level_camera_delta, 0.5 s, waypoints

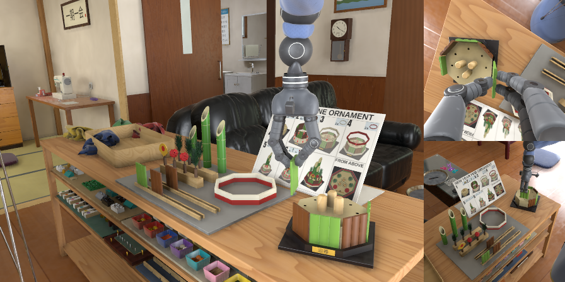R 196 274 842, 0 100 -1, -91 1 42, 2, tips 0 -12 176, 15 12 178, -15 12 178. Camera 476, -1 25 97, 100 4 0

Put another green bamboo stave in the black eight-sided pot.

R502550496503500502498t500515493i500488495m500488495
